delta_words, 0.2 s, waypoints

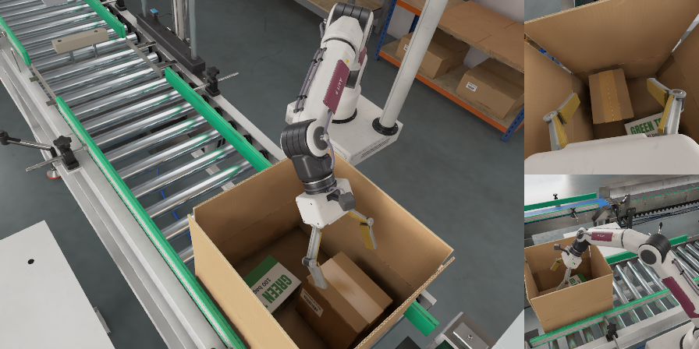R 239 728 417, 41 76 -51, -78 0 -63, 138. Camera 1001, 6 74 67, 100 -9 0

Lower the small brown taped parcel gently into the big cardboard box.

R left 1 up 66 away 7 tipaway 1
